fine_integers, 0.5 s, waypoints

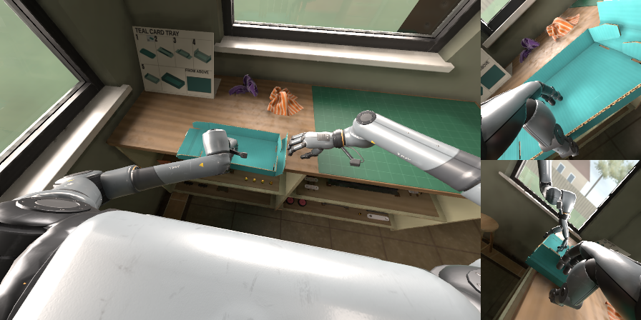R 489 -155 881, 1 35 -94, 3 94 35, 40, tips 17 18 123, 26 75 124, 6 74 124, -15 75 121. L 456 114 826, -16 0 -99, -99 3 16, 86, tips 17 2 124, 28 -100 125, 6 -101 123, -17 -95 121. Base. Head 10 60. Camera 113 11 1424, 49 9 -87, 17 -98 0
48934,-15455,88089,537,30855,5583,3977,1659,1842,12317,2610,7492,12426,560,7445,12439,-1512,7522,12090,45610,11421,82579,21061,-21745,-1685,8621,1708,220,12357,2844,-9980,12459,560,-10122,12298,-1695,-9548,12102,0,0,0,1747,10481

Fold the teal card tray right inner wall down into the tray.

49211,-11436,88466,551,30869,5563,4001,1647,1827,12316,2574,7516,12428,560,7533,12438,-1488,7520,12092,45383,11476,81653,20783,-21554,-2098,8532,1699,38,12386,2823,-9940,12503,560,-10101,12494,-1654,-9608,12107,3,0,-6,1722,10464
